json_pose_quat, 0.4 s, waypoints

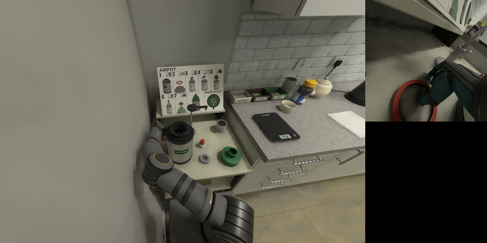R 598 144 778, 23 7 -97, 33 -94 1, 13, tips 14 21 91, 14 57 92, 5 37 62. Base. Camera 20 149 1480, 70 -9 -71, -13 -99 0
{"arm": {"position": [0.598, 0.144, 0.778], "rotation": [0.014, -0.979, -0.166, -0.120], "gripper": 0.013, "thumb": [0.014, 0.021, 0.091], "index": [0.014, 0.057, 0.092], "middle": [0.005, 0.037, 0.062]}, "base": [0.000, 0.000, 0.000]}

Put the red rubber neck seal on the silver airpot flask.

{"arm": {"position": [0.598, 0.144, 0.777], "gripper": 0.006, "thumb": [0.015, 0.026, 0.090], "index": [0.015, 0.051, 0.092], "middle": [0.005, 0.037, 0.063]}}
